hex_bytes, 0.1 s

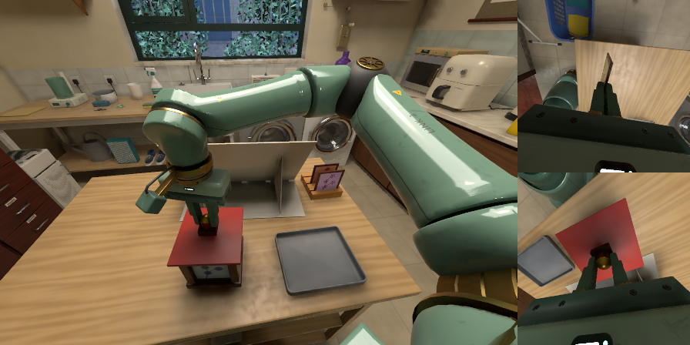R -110 312 241, 0 100 -1, -99 0 17, 25. L -581 231 141, 0 100 1, -1 -1 100, 3. Base. Head -31 38. Camera 499, 0 62 79, 100 0 0

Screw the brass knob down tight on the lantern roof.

7FB7F88017FB800A9AFFF800800800800800800FFF800800800800800
